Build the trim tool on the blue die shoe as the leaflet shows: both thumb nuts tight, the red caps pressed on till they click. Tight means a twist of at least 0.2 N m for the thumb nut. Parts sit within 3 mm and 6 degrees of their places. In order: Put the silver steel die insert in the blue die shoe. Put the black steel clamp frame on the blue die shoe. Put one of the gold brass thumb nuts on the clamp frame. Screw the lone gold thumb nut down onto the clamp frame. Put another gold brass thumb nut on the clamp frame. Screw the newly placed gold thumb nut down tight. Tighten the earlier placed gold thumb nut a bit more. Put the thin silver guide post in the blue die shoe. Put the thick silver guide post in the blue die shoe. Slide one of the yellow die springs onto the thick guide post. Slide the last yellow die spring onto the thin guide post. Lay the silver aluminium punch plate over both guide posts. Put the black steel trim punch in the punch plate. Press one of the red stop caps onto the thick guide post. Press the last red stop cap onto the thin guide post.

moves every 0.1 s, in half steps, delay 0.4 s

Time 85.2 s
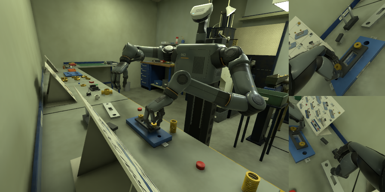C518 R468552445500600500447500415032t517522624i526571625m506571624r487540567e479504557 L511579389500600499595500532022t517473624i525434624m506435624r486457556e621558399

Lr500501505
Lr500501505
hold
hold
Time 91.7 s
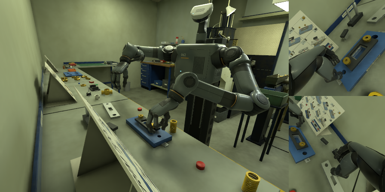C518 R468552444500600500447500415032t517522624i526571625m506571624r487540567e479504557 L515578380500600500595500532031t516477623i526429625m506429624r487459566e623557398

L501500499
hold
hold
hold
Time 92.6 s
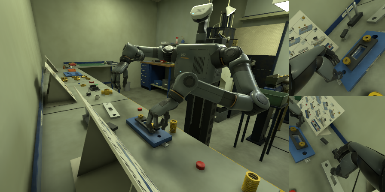C518 R468552445500600500447500415032t517522624i526571625m506571624r487540567e479504557 L515579379500600500595500532031t517477623i526429625m506429624r487459566e623557398

L460500551i499508499
R500498506 L465498503i500502499m500505499e466490493
R501498499 L474500461i500499500m500501500
L498502431
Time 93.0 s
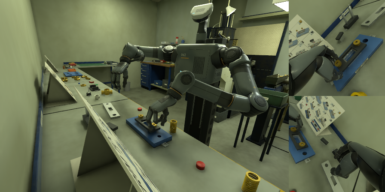C518 R468552444500600500447501415032t517522624i526571625m506571624r487540567e479504557 L514579390500600499594500533037t517477623i526423626m506424625r487459566e623560401

L521500423
R501500501 L542498433
L547500459t495491499
L537502501t499497500
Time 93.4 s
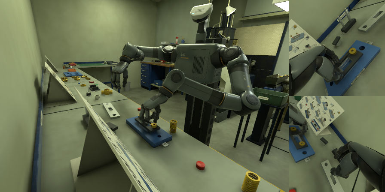C518 R468552445500600500447500415032t517522624i526571625m506571624r487540567e479504557 L507579393501600500595499532031t517477624i526430624m506429624r487459566e616558400

L520500539t500499500
L499500566t500501500
L479500577
L462502574i499509499
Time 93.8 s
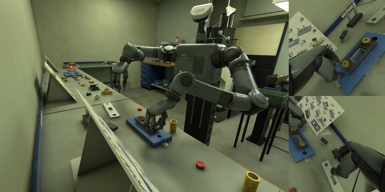C518 R468552445500600500447500415032t517522624i526571625m506571624r487540567e479504557 L514579380500600500595500532032t517478624i526429625m506429625r487459566e623556398

R500498506 L457500551i499509499
L466498502i500502500m500505499
L476500460m500501500
R500502494 L498500431
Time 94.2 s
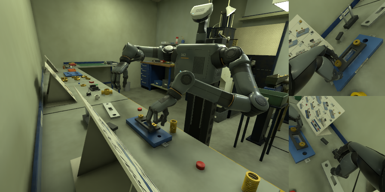C518 R468552444500600500447501415032t517522624i526571625m506571624r487540567e479504557 L514579390500600499594500533038t517477624i526423625m506424626r487459566e623559400

L519500421i500499500
L542500433
L547500459t495490499
R501500499 L538500503t499497500
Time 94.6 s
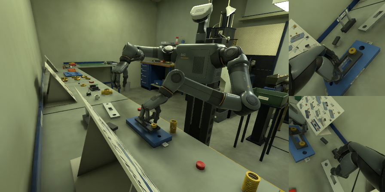C518 R468551445500600500447500415032t517522624i526571625m506571624r487540567e479504557 L507579393501600500595499532032t517478624i526430625m506429625r487459566e616559400

L521500540t500499500
L499500566
L478500576
L462502574i499509499
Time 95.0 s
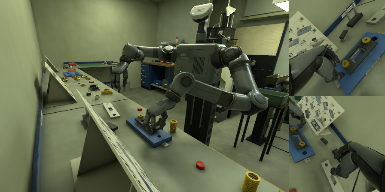C518 R468552444500600500447500415032t517522624i526571625m506571624r487540567e479504557 L514579380500600500595500532033t516478624i526429625m506429625r487459566e623557398

R500498506 L457500551i499508499
L466498502i500502500
L476500460
R502502493 L498502431i500499500
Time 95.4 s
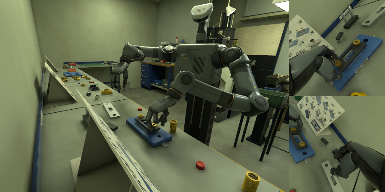C518 R468552444500600500447501415032t517522624i526571625m506571624r487540567e479504557 L514579390500600499594500533037t516477624i526423625m506424626r487459566e623559400

L521500423
L542498433
L548500458t495491499
L538502503t499497500
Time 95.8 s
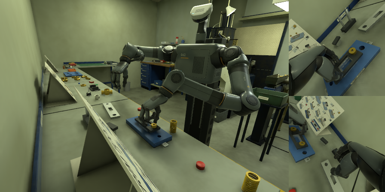C518 R468552445500600500447500415032t517522624i526571625m506571624r487540567e479504557 L507579393501600500595499532031t516477624i526430625m506429625r487459566e616559400

R500498503 L521500540t500499500
L499500566e503510509
L478500576
R500500503 L462502574i499509499
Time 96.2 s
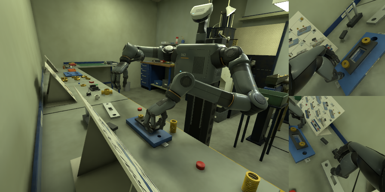C518 R468552445500600500447500415032t517522624i526571625m506571624r487540567e479504557 L512579381500600500595500532033t517479624i526429625m506429625r487459566e623557398

L457500551i499508499
L465498503i500502500m500505499
L476498460i500499500
R500502494 L498500431i500499500m500500499
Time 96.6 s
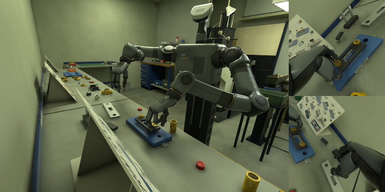C518 R468552444500600500447501415032t517522624i526571625m506571624r487540567e479504557 L514579390500600499594500533037t516477624i526423625m506424626r487459566e624559400

L521500423
L542500433m500499500
L545500455t495491498
L530502480t499497499
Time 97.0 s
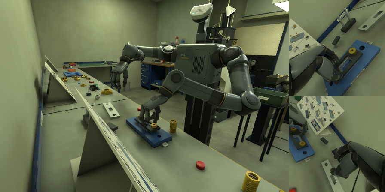C518 R468552445500600500447500415032t517522624i526571625m506571624r487540567e479504557 L507579393501600500595499532031t516477624i526430625m506429625r487459566e616558400

Lt500499500
Lt500501500
hold
R500500500
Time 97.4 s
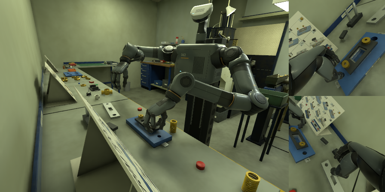C518 R468552445500600500447500415032t517522624i526571625m506571624r487540567e479504557 L512579381500600500595500532033t517478624i526429625m506429624r487459566e623556398

hold
L500500503i500499500
L498498513
L494498525
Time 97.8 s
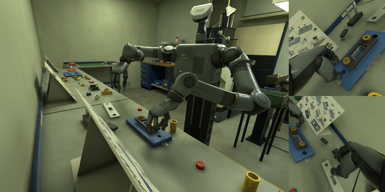C518 R468552445500600500447500415032t517522624i526571625m506571624r487540567e479504557 L515579380500600500595500532032t516477623i526429625m506429624r487459566e624556398

L490500534
L489500538500494500500
L490500534499484501500
L492500524500470500500
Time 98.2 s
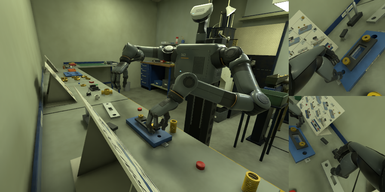C518 R468552445500600500447500415032t517522624i526571625m506571624r487540567e479504557 L515579381500600500595500532033t516478623i526429625m506429624r487459566e624556398

L495500513500452500500
L498500504500440500500
L499500501500436500500
L497500500497442500500
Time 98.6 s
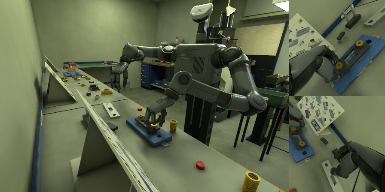C518 R468552445500600500447500415032t517522624i526571625m506571624r487540567e479504557 L513579388500600500593500537033t516478623i526428625m506429624r487459566e621559400

L499500501497458500500
L500500500500474500500
R501498499
hold
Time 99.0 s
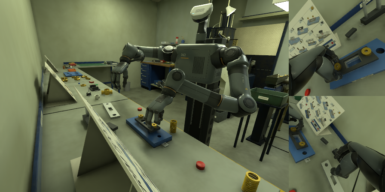C518 R468552445500600500447500415032t517522624i526571625m506571624r487540567e479504557 L512579390500600501574500567033t516478623i526428625m506429624r487459566e615563405

L501500499499500499500
L500500500
hold
hold
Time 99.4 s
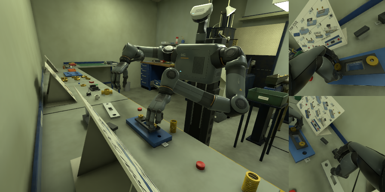C518 R468552445500600500447500415032t517522624i526571625m506571624r487540567e479504557 L512579390500600500553500585033t516478623i526428625m506429624r487459566e610564408

hold
hold
hold
L500500503
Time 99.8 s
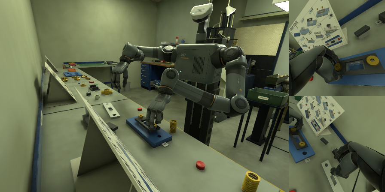C518 R468552445500600500447500415032t517522624i526571625m506571624r487540567e479504557 L512579390500600500553500585033t516478623i526428625m506429624r487459566e610564408

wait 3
Lt501498500i500501500m500501500
Lt501491499i500505499m500505499r500500499
L499500501t500496500i500505500m500505500r500500501
Lt500493500i499509500m500506500
Lt500496499i500502500m500503499r500501500
Lt502483494i499508497m500509496r500500497
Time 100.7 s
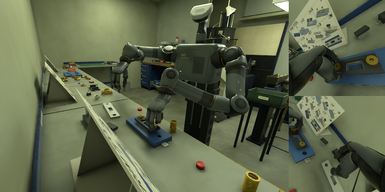C518 R468552445500600500447500415032t517522624i526571625m506571624r487540567e479504557 L512579390500600500553500585031t517477623i526429625m506429624r487459566e610564408

Lt504472488i499514495m500515493
Lt504471487i499516494m500516493r500500497
Lt503471487i499518494m500519492r500500497
Lr500500497
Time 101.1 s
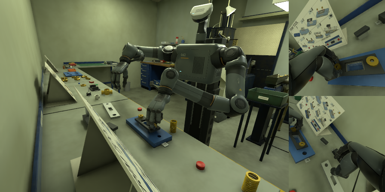C518 R468552444500600500447500415032t517522624i526571625m506571624r487540567e479504557 L511579390500600500553500585020t517469623i525433625m506432625r487460567e609564408

Lr500500497
Li499516495r500500497
hold
L504498502501506501500r500499497
L504498502501518501500
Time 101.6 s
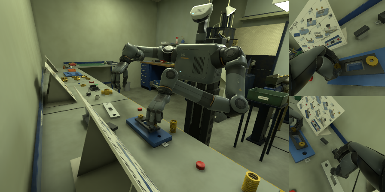C518 R468552444500600500447500415032t517522624i526571625m506571624r487540567e479504557 L511579390500600500553500585016t517466622i525435624m506433624r487460562e610564408

L504498502501528499500e523490484
L503498500501532499500r500499499
R501500501 L503498500500532500500
L503498500500530500500
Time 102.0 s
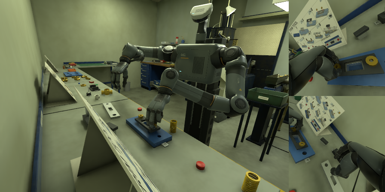C518 R468552444500600500447500415032t517522624i526571625m506571624r487540567e479504557 L511579390500600500553500585016t517466622i525435624m506433624r487460559e610564408

L503498500500530500500
L503498500500532500500
L503498500500532500500
L503498500501530501500
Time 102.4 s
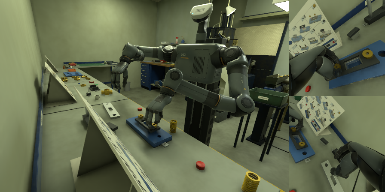C518 R468552444500600500447500415032t517522624i526571625m506571624r487540567e479504557 L511579390500600500569500572016t517466622i525435624m506433624r487458557e615562405

L503498500501530501500
L501498499500530500500
L501498499501530499500
L501498499501530499500
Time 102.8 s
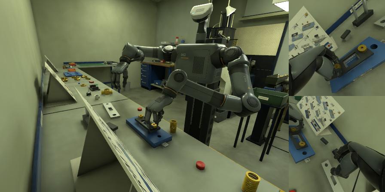C518 R468552445500600500447500415032t517522624i526571625m506571624r487540567e479504557 L512579390500600500586500552016t517466622i525435624m506433624r487458557e619561402

L501498499500532500500
L501498499500532500500
L501498499500530500500
L501498499500530500500
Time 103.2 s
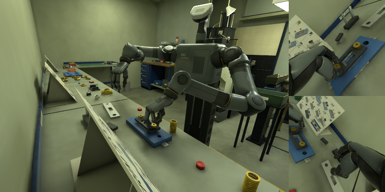C518 R468552445500600500447500415032t517522624i526571625m506571624r487540567e479504557 L512579390500600500595500531016t517466622i525436624m506433624r487458557e621558400

L501498499500524500500
L500498500501512501500
hold
hold
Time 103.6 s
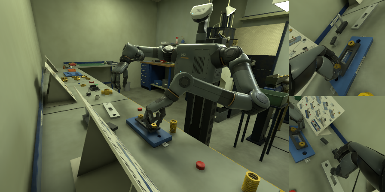C518 R468552445500600500447500415032t517522624i526571625m506571624r487540567e479504557 L512579389500600500600500508016t517467622i525436624m506433624r487458557e623555397

Lt502476490i499512496m500515494r500499500
Lt500490497i500505499m500506498r500499500
Lt500501500i500499500m500499500r500501500
Lt500501500i500499500m500499500r500501500
